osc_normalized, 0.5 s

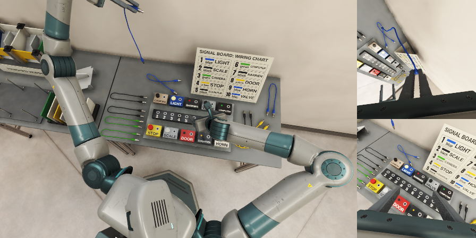R 515 28 255, 40 41 -82, 72 -70 0, 100. L 668 447 567, 44 -55 -71, 87 5 50, 12. Base. Camera 150 -53 1157, 30 17 -94, 50 -87 0

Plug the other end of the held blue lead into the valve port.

[0.000, 0.000, 0.000, 0.000, 0.000, 0.000, -0.56, 0.000, 0.000, 0.000, 0.000, 0.000, 0.000, 0.99, 0.000, 0.000, 0.000]
